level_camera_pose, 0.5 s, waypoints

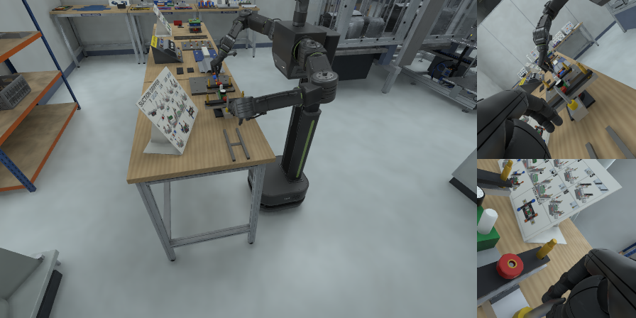R -124 562 1404, 0 100 -2, -81 -1 -58, 0, tips 6 33 105, 19 45 106, 6 37 59, -8 35 52, -18 33 47. L 10 525 848, -7 94 33, 23 34 -91, 52, tips 13 -7 105, 20 -71 106, 6 -72 105, -9 -34 55, -18 -33 50. Base. Camera 1595, 1 67 74, 100 -2 0
R469641601500600498419499442000t500500500i500500500m500500500r500500500l500500500 L503631462493594533523534409052t500500500i500500500m500500500r500500500l500500500 B500500500

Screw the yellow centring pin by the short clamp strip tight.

Rt510507497i497493497m500500501r500500501l500500499 L503631462492594533523534409052
